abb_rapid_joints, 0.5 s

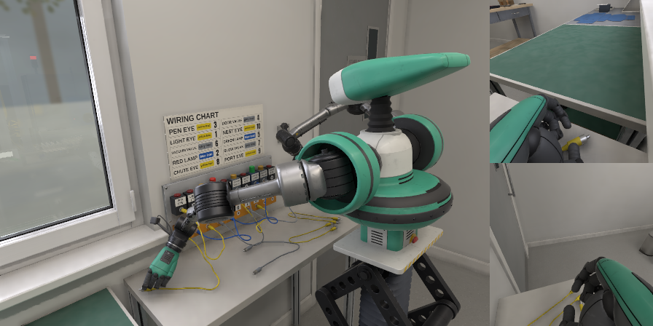R joints 125 24 -124 106 -83 109 25, 448 -197 282, 44 -30 -85, -57 -82 0, 10, tips 17 29 106, 17 65 108, 6 43 74, -10 40 66, -21 39 59. L joints 77 47 -111 64 -127 83 -2, 514 519 27, 38 37 -85, 70 -72 0, 12, tips 17 -28 106, 17 -66 108, 6 -43 74, -10 -40 66, -21 -39 59. Torso joints 316. Base. Camera -371 810 666, 74 -61 -27, -65 -76 -5
T_ROB_R: MoveAbsJ [124.7,23.6,-124.1,105.9,-83.2,109.0,24.6], vmax, fine, tool0;
T_ROB_R: g_MoveTo 10.4;
T_ROB_R: Set_thumb [17.2,29.0,106.2];
T_ROB_R: Set_index [17.4,65.3,107.8];
T_ROB_R: Set_middle [6.3,43.5,74.2];
T_ROB_R: Set_ring [-10.0,40.0,66.1];
T_ROB_R: Set_little [-20.9,39.5,59.1];
T_ROB_L: MoveAbsJ [77.3,47.4,-111.0,64.1,-126.9,83.4,-2.1], vmax, fine, tool0;
T_ROB_L: g_MoveTo 12.2;
T_ROB_L: Set_thumb [17.2,-27.7,106.1];
T_ROB_L: Set_index [17.5,-66.3,108.0];
T_ROB_L: Set_middle [5.8,-43.3,74.4];
T_ROB_L: Set_ring [-9.7,-40.4,66.1];
T_ROB_L: Set_little [-21.2,-39.2,59.2];
Set_torso [315.6];
Set_base [0.0,0.0,0.0];

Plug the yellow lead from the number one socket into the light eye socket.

T_ROB_R: g_MoveTo 10.7;
T_ROB_R: Set_thumb [17.2,28.6,106.5];
T_ROB_R: Set_index [17.1,65.7,107.7];
T_ROB_R: Set_middle [6.2,43.6,73.7];
T_ROB_R: Set_ring [-10.1,40.0,65.7];
T_ROB_R: Set_little [-21.4,39.5,58.7];
T_ROB_L: MoveAbsJ [76.8,46.8,-110.9,62.7,-126.6,83.1,-2.2], vmax, fine, tool0;
T_ROB_L: g_MoveTo 12.0;
T_ROB_L: Set_thumb [17.1,-28.3,106.1];
T_ROB_L: Set_index [17.4,-66.3,108.0];
T_ROB_L: Set_middle [5.8,-43.0,73.6];
T_ROB_L: Set_ring [-9.7,-40.8,65.8];
T_ROB_L: Set_little [-21.0,-39.2,59.3];
